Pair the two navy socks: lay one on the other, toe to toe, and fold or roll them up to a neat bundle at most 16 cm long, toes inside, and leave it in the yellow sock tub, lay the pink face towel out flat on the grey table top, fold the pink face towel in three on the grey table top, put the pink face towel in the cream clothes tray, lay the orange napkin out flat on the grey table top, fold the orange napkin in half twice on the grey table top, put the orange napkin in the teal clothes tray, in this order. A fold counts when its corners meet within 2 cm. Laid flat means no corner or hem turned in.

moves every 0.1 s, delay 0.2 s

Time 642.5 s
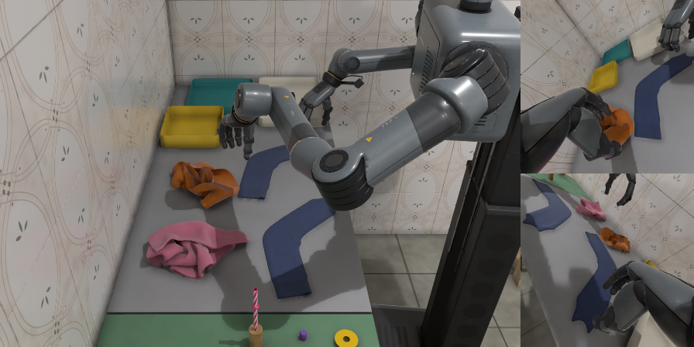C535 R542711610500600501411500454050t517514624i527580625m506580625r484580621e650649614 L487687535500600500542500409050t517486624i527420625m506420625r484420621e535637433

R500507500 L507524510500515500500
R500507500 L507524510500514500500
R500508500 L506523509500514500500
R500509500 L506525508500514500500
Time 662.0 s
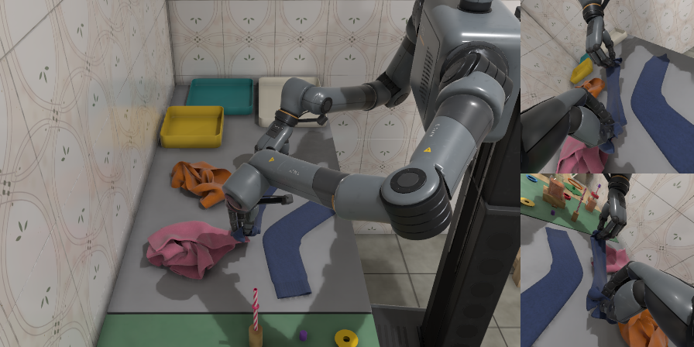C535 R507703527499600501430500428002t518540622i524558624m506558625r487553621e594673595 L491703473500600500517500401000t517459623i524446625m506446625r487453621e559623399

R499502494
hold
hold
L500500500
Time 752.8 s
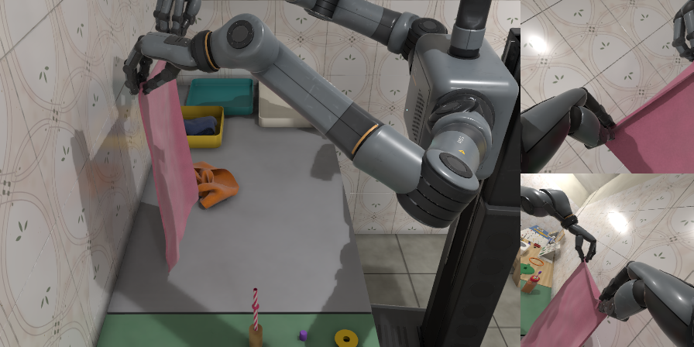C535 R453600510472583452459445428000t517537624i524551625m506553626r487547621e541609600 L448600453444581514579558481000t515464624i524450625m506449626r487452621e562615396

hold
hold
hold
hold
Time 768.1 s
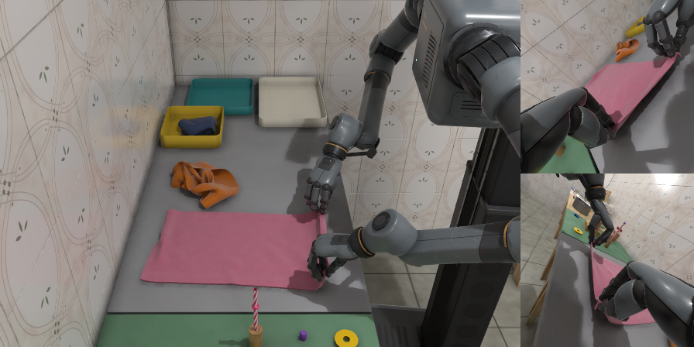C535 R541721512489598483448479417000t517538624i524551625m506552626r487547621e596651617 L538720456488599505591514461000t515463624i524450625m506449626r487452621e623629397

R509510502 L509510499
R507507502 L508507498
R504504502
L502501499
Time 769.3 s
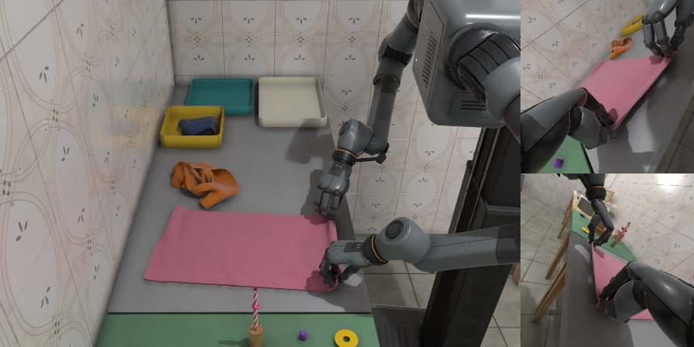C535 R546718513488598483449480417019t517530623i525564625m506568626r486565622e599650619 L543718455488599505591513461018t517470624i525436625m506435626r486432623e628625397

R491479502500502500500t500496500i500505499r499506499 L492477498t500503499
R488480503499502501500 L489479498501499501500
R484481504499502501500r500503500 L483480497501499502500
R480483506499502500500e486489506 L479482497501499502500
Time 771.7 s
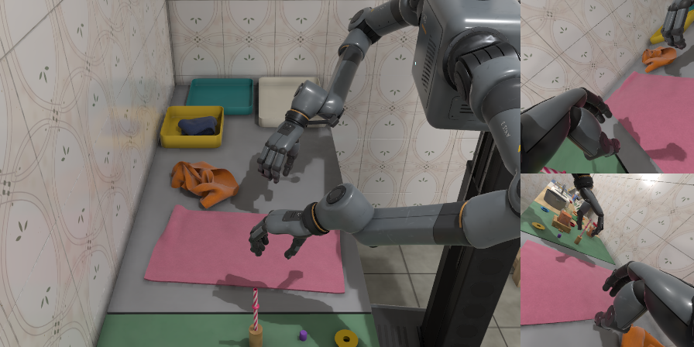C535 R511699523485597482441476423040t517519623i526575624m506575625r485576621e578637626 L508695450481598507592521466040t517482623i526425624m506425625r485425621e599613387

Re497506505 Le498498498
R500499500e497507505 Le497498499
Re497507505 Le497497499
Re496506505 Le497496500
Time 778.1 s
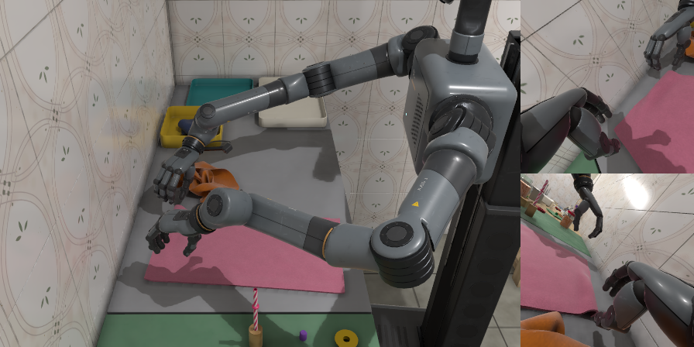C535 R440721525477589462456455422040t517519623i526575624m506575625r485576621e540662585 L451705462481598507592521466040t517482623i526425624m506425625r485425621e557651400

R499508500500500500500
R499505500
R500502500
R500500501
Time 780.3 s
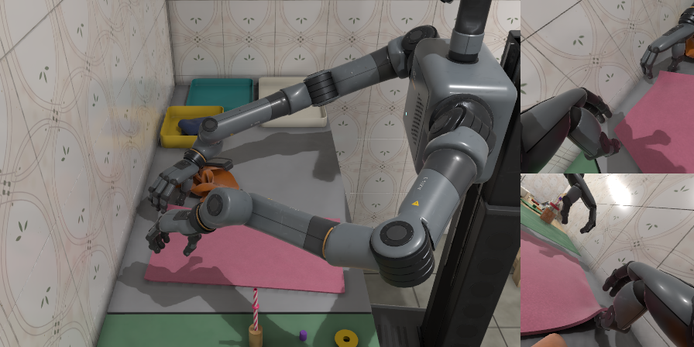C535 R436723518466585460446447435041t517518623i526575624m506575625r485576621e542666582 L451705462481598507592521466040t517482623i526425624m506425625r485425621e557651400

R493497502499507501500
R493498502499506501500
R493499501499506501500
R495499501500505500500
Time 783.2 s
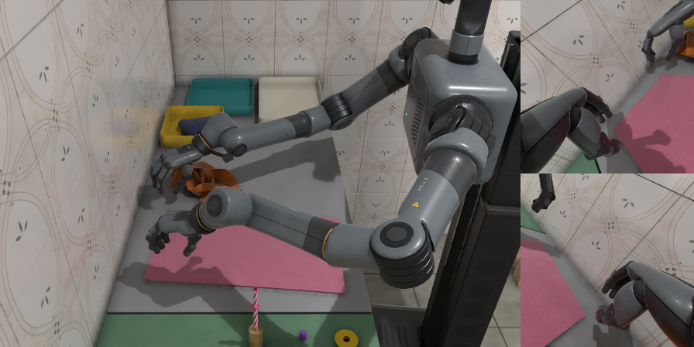C535 R436713528467594486413465465032t517523624i526571625m506571624r485571621e555684579 L451705461481598507592521466040t517482623i526425624m506425625r485425621e557651400

R508494494504512492500e491492499
R509497492503511492500e491491498 L500500500
R510498490501510491500e490489496
R509500488501510491500e489488495
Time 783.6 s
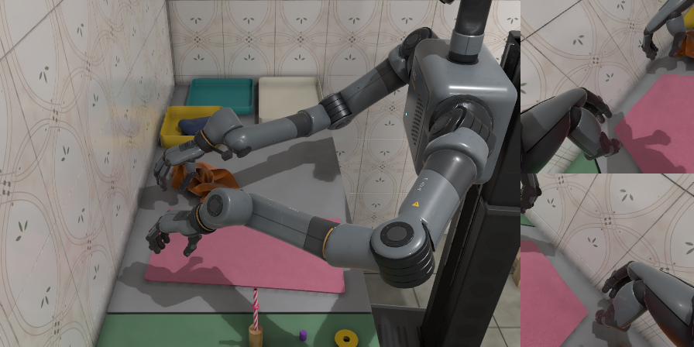C535 R440710526477597496405476479032t517522623i526571625m506571624r485571621e552681578 L451705462481598507592521466040t517482623i526425624m506425625r485425621e557651400

R509502488501509491500e489487494
R507502490501507493500
R505502493501505495500e494493496
R503501496
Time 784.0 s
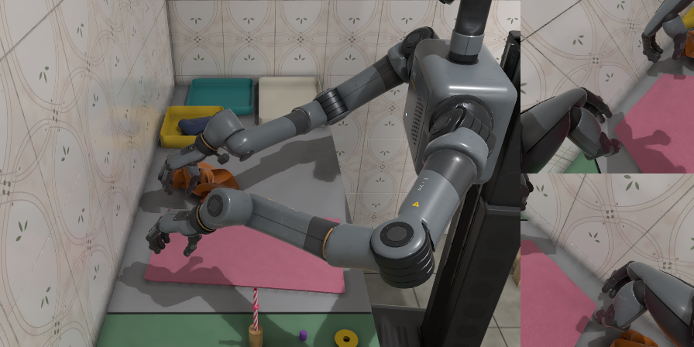C535 R445711521489599500401489493033t517522623i526571625m506571624r485571621e548676575 L451705461481598507592521466040t517482623i526425624m506425625r485425621e557651400

hold
hold
hold
R500501500 L498501501500499499500t500498500i500502500m500503499r500502500
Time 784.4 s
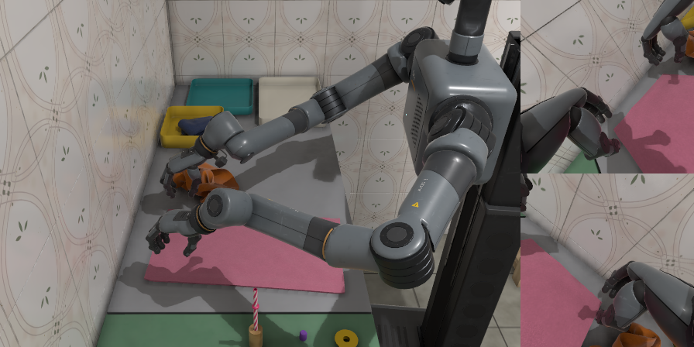C535 R446711520492600501400492496033t517522623i526571625m506571624r485571621e547675575 L451705462481598507592521466040t517482623i526425624m506425625r485425621e557651400

R499502499500500499500e497494502 L495502502500498498500t500497500i500501500m500502499r500504500
R497504499 L491504503499498497500t501488498i500506499m500504499
R495504500500501499500e494491499 L488506503499497497500t500497500i500502500m500502500
R495506498499501498500 L487508504499496497500t500493499i500504500m500502500
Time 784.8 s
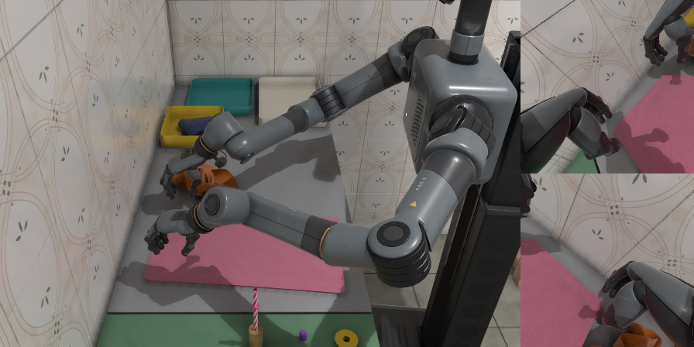C535 R445712519493600501400493496033t517522623i526571625m506571624r485571621e546674575 L449706462483598506593518468034t517478623i526428624m506427624r485428621e554652402

R494504499499501498500 L488509503499496496500t499503501i500499501m500501501
R496506498500501498500 L488509503499496496500t500497500i500502500m500501500
R496506499500501498500 L489509503498496497500t500504501i500499500
R497507499 L490510503498496497500
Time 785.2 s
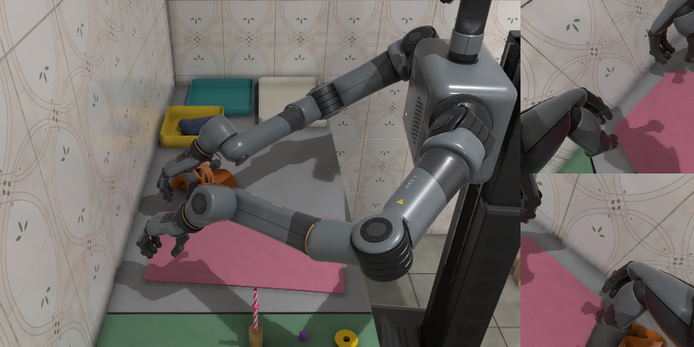C535 R443714519496600501400496498033t517522623i526571625m506571624r485571621e544671573 L443710463488599504595512473029t517475623i526430625m506429625r485429621e548654408

R497507500500500498500 L490510503499496496500
R497507499500501498500 L491510503499496496500
R497507498500501498500 L492511502499496496500
R498508499 L494511502499496497500
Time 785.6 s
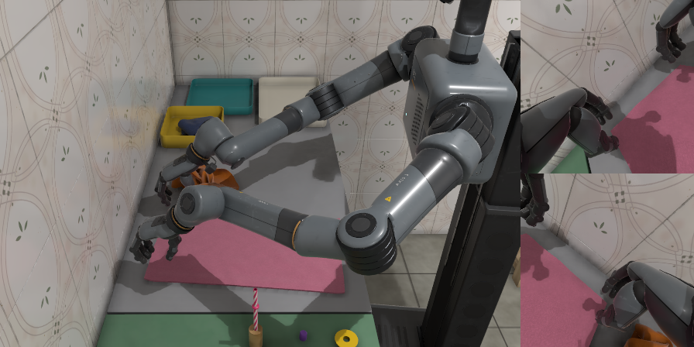C535 R441718518499600500400499499033t517522623i526571625m506571624r485571621e543670569 L439715465495600502598505479031t517477624i526429624m506430624r485429621e544656413

R498508499500501499500 L496511503499497498500
R498509499 L497512503499497498500
R498509499 L497513502499497498500
R498510500500501500500 L497513500
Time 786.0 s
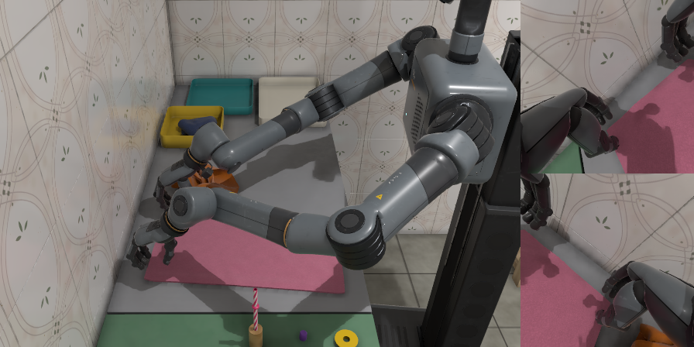C535 R441721518501600501400501500033t517522623i526571625m506571624r485571621e543669566 L437720466499600500599502483031t517477624i526429624m506430624r485429621e541659418

R499510499 L497513500500498499500
R499508499 L498511500500498499500
R500506500 L499508501
R500503500 L500504501500499500500
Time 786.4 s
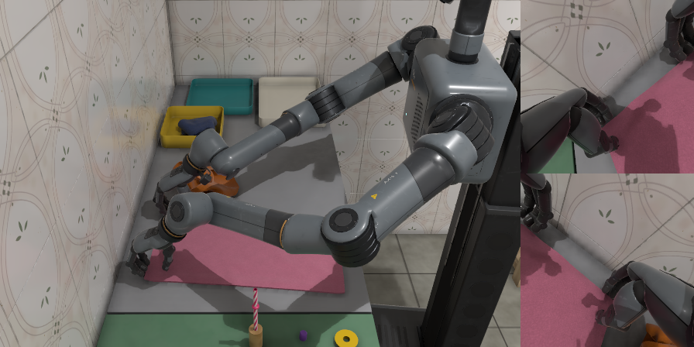C535 R440725517501600501400501500033t517522623i526571625m506571624r485571621e543669563 L436725466501600500599499487031t517477624i526429624m506430624r485429621e539661422

hold
hold
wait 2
R500501500 L500501500
R500502500 L500502500
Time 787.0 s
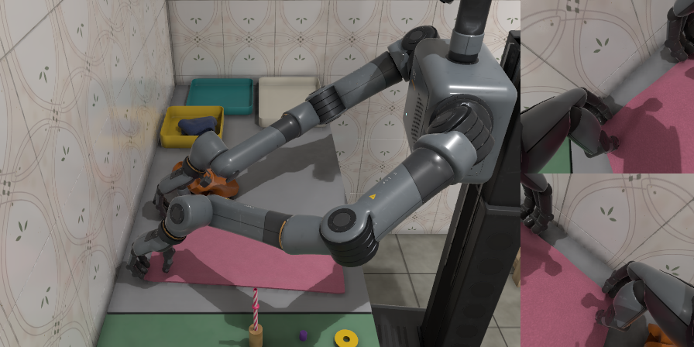C535 R440726517501600501400501500033t517522623i526571625m506571624r485571621e543669563 L436726466501600500599499487031t517477624i526429624m506430624r485429621e539662422

R501503500 L500503500
L500502500
R500502500 L500502500
R500503500 L500502500
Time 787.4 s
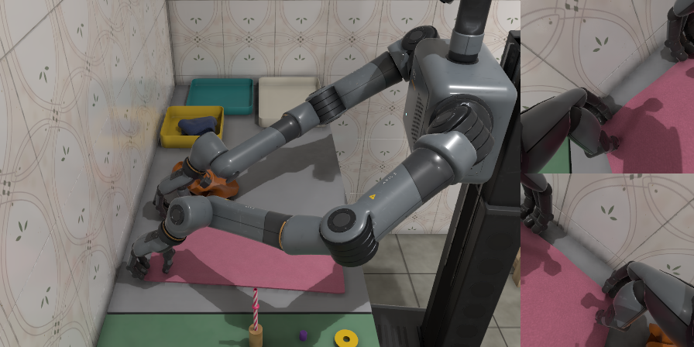C535 R440727517501600501400501500032t517522623i526571625m506571624r485571621e543669563 L436727466501600500599499487031t517477624i526429624m506430624r485429621e539662423

R500503500 L500503500
Lm500499501
Li500500501
hold
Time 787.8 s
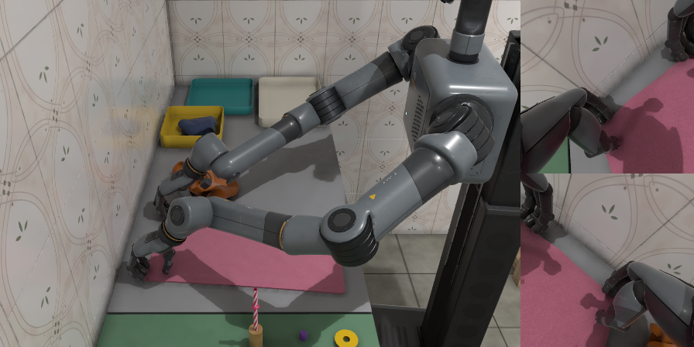C535 R440728517501600501400501500032t517522623i526571625m506571624r485571621e543669562 L436727466500600500599500487031t517477624i526429625m506429624r485429621e539662423

Lt499500500
hold
Li500499500
Lm500499500
R501503500t500505500i500496500m500495500r500495500 L501503499t500495500i499507500m500505500r500504500
R503504501 L502503499i499506500
R504503501t500505500i500495500r500495500 L504503499t500495500i499507499m500505500r500504500
R504504501t500504500i500495500m500495500r500496500 L504504499t500495500m500504500r500504500
R503504501t500504500 L503504499t501500500m500501500r501506500
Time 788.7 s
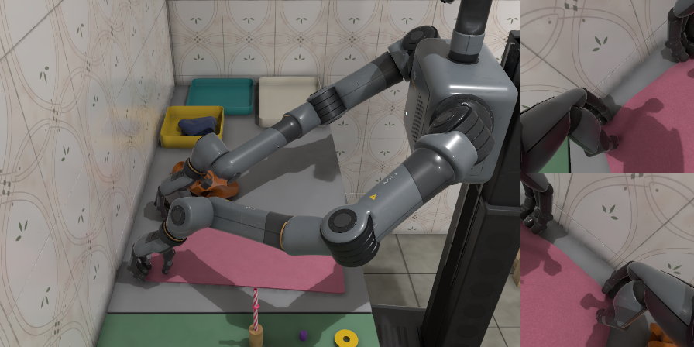C535 R441728517500600501400500500026t517526623i525568625m506567624r486567621e543670563 L436727466500600500599500487024t516474624i525434625m506433625r486432621e540662422

Rm500499500r500496500 Lt501491497i499508498m500503499r501508500
R501504501t501514496i499492498m500496499r500495500 Lt502482494i499513497m500505498r501507500
Rt502523492i499487496m500493498r500495500 Lt502480494i499513497m500506498
Rt502518494i499490497m500494498 Lt501488496i499507498m500504499
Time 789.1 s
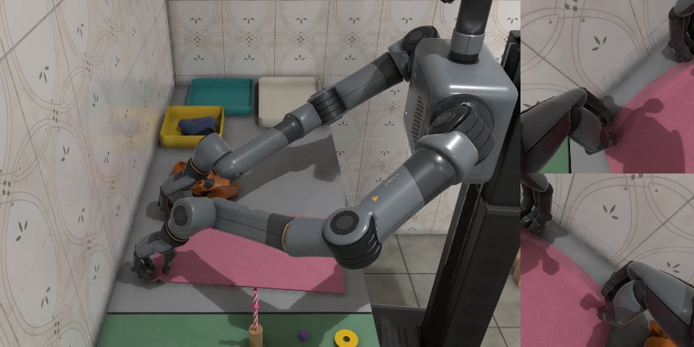C535 R442728517500600500400500500018t517530623i525564625m506564624r486563621e544671564 L437727466500600500599500487014t517469622i525439624m506436624r486439621e540662421

Rt502513495i499491497m500495498r500497500 Lt501488496i499508497m500504499r500502500
R501503501t503518492i499488496m500494498 L502504500t502482493i499512495m500506498r500502500
R502503501r500498500 L503504499t502482492i499513495r500503500
R503504501t503519492i499487495m500494498 L503504499t503481492i499514495m500506498
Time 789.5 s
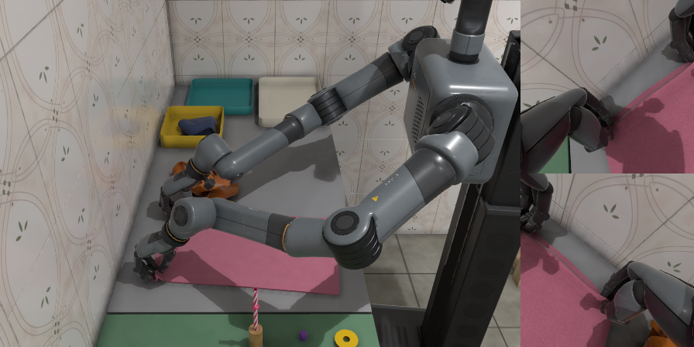C535 R442728517501600501400501500002t517541620i525558623m506559623r486558621e544671565 L438727466500600500599500487000t517459620i524444623m506441623r487443621e540662421

R503504501i499486495m500493498r500498500 L503504499m500507498r500502500
Rt503519492 Lt503481491i499515494r500502500
Rt503520491r500498500 Lt503480491i499515494m500508498r500503500
R501505501i499484494m500492497r500498500 L501505499i499515494
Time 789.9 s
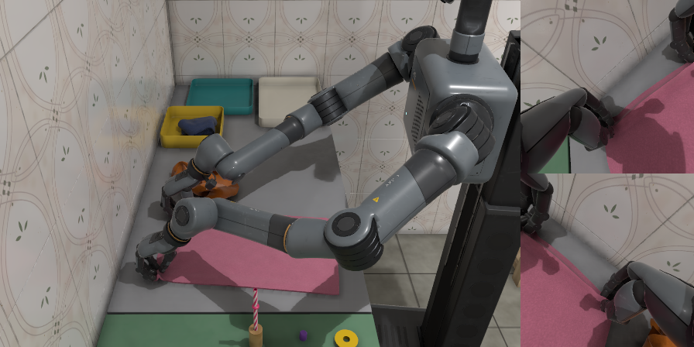C535 R443728517500600500400500500001t517541621i525559624m506559624r487556621e544672566 L439727466500600500599500487000t517459621i524444624m506442623r487445621e541663420

Lt503479491i499516494
Lm500508497r500501500
Rt503521491 Lt503478490i499516493r500501500
Li499517493m500509497r500502500
Lt503477490
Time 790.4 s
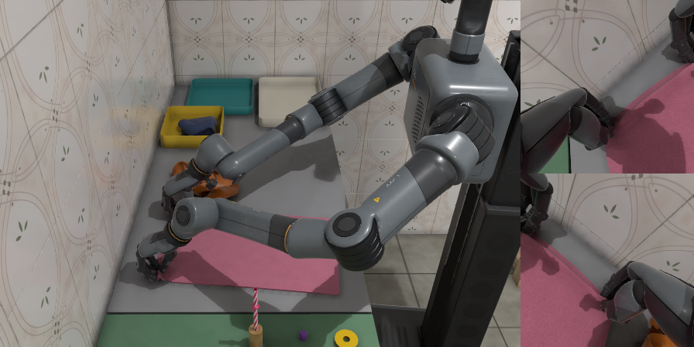C535 R443728517500600500400500500001t517541621i525559624m506558624r487554621e545672566 L439727466500600500599500487000t517459621i524445624m506442624r487449621e541663420

R501504501t503521490i499483494m500492497r500499500 L501505499
R501503501 L501503499t503478490m500510496r500501500
R501501501m500491497 L501500499
R501498501t503522490r500499500 L501498499m500511496
R502495501i499483493m500491496 L502495499
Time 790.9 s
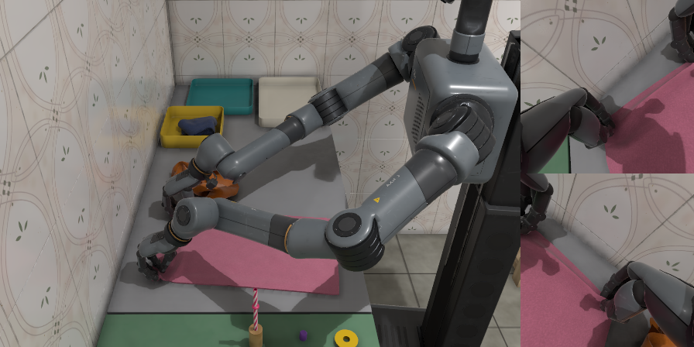C535 R443728517500600500400500500001t517541621i525559625m506558624r487553621e545672566 L439727466500600500599500487000t517457621i524451623m506442625r487450621e541662420

R502493501t503523489i499482493r500499500 L502493499
R502492501m500491496r500499500 L502492499i499512494r500501500
R502492500 L502492500
R502493500 L501493500
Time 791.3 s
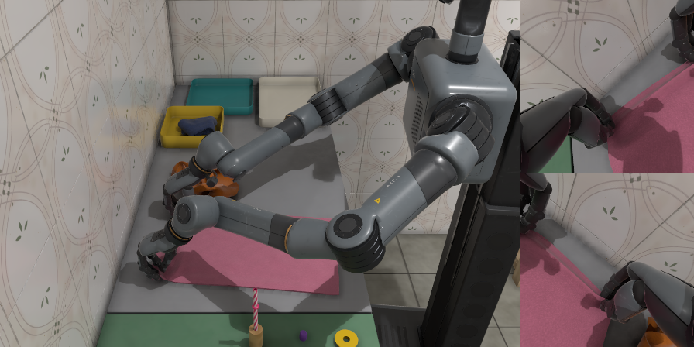C535 R444725517501600501400501500001t517541622i525558625m506557624r487552621e545673568 L440725465501600500599499487000t517457621i524451623m506442625r487451621e542661419

R501493500t503524489 L501495500
R501495500 L501496500
R501497500
hold
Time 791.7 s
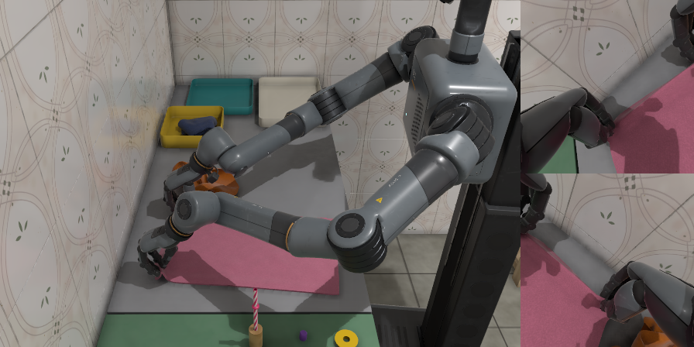C535 R445722517501600501400501500001t517541622i525558625m506557624r487552621e545672569 L440722465501600500599499487000t517457621i524451623m506442625r487451621e542660418

L500500500
Rr500499500
L501499500
R502497500 L502497500
R504495500500500501500 L504494500500501501500
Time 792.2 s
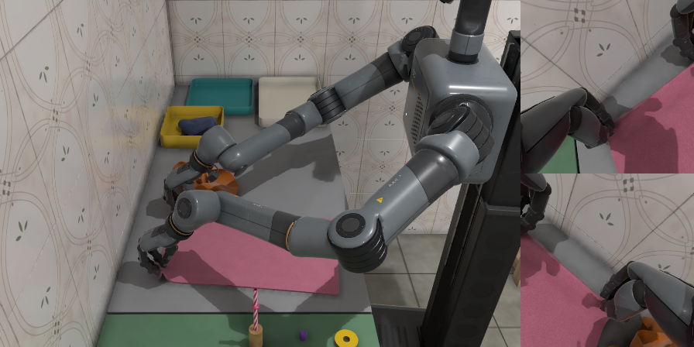C535 R445722517501600501400501500001t517541622i525558625m506557625r487551621e545672569 L440722465501600500599499487000t517457621i524451623m506442625r487451621e542660417

R506492500500501502500 L506491500500501502500
R507490499500501502500 L508490500500501502500
R509488499500500502500 L510488500500501502500
R511487499500500503500 L512487499501501502500
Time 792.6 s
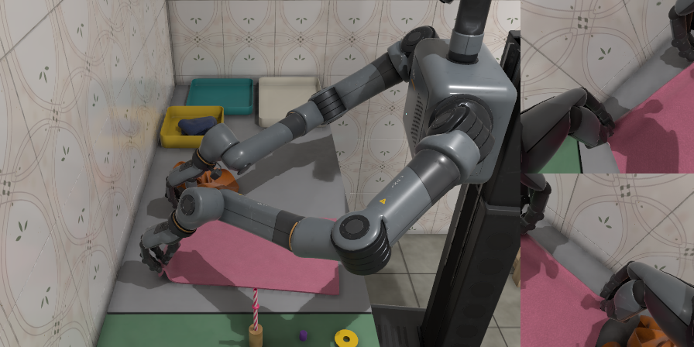C535 R447719517499600501400499501001t517541622i525558625m506557625r487551621e546674571 L443719465498600500599502486000t517457621i524451623m506442625r487451621e544659414

R513486499500500503500 L514486500501502503500
R514486498500500503500 L515486500500502503500
R515486498500500503500 L515486499501501504500
R515486499500500504500 L516487499501501504500
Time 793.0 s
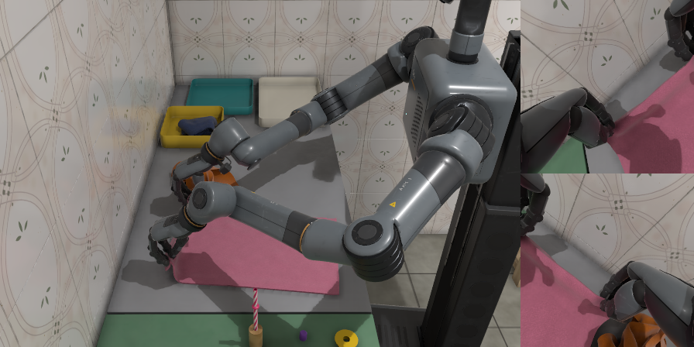C535 R452713516494600500400494501001t517541622i525558625m506557625r487551621e548677576 L448713465494600501599506484000t517457621i524451623m506442625r487451621e549657409

R517486498500500504500 L518486499501500504500
R519486498500500504500e506505512 L519485498501500504500
R520487498501500504500 L519487498501500504500
R520488498501500504500 L519488499501500504500e515490487
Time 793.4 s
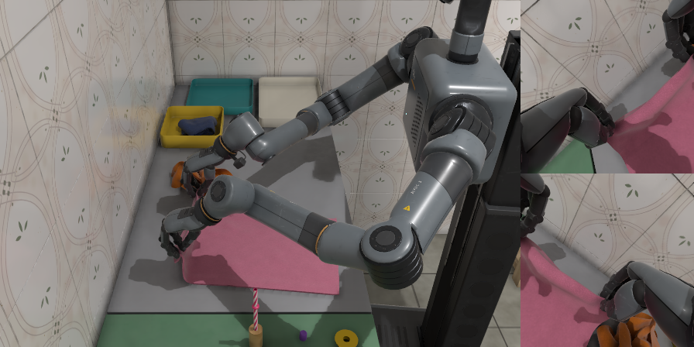C535 R459707516488599500401488502000t517541622i525559625m506557625r487551621e552680581 L455707465487599502598513484000t517457621i524451623m506442625r487451621e556655402

R519491498500500504500m500490496 L519491498501500504500
R518494498500500504500 L518494497500500504500
R518499498500500505500 L518498498501501504500
R518502498500499505500i498481492 L518501499501501505500
